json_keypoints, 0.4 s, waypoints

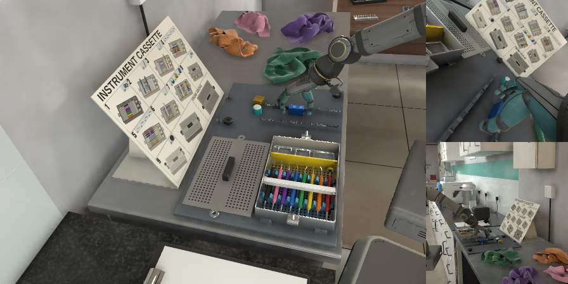R 482 36 35, 0 0 -100, 95 30 0, 58, tips 12 4 105, 18 74 105, 3 75 106. Base. Camera 189 779 642, 48 -57 -67, -82 -56 -11
{"arm": {"points": [481.7, 36.2, 155.4, 444.5, 24.2, 35.4, 519.1, 47.4, 35.4], "thumb": [12.4, 4.1, 104.6], "index": [17.5, 74.3, 105.1], "middle": [3.3, 75.4, 105.7]}, "base": [0.0, 0.0, 0.000]}

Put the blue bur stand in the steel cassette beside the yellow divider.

{"arm": {"points": [497.0, -18.2, 162.0, 446.5, 13.4, 50.7, 521.4, 36.6, 51.0], "thumb": [12.5, 3.2, 104.6], "index": [17.5, 74.5, 105.0], "middle": [3.3, 75.2, 105.7]}, "base": [0.1, 0.0, 0.000]}
